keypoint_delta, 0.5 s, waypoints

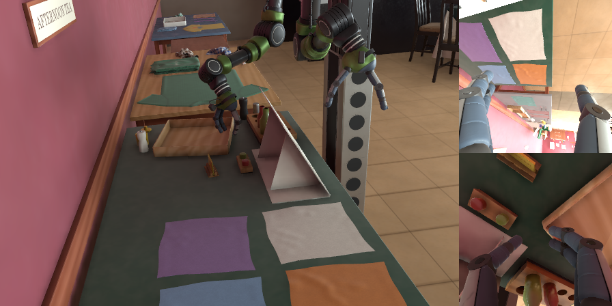R -48 627 1546, 0 100 1, -76 -1 65, 43, tips 0 -30 145, 12 29 147, -12 29 147. L 317 400 1121, -14 89 -44, 99 9 -12, 126, tips 0 75 145, 12 -74 147, -12 -74 147. Base. Camera 743, -3 42 90, 100 7 0

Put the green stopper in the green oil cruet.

R555544434495501511488498485t500500500i500499500m500500500 L500500500 B500500500
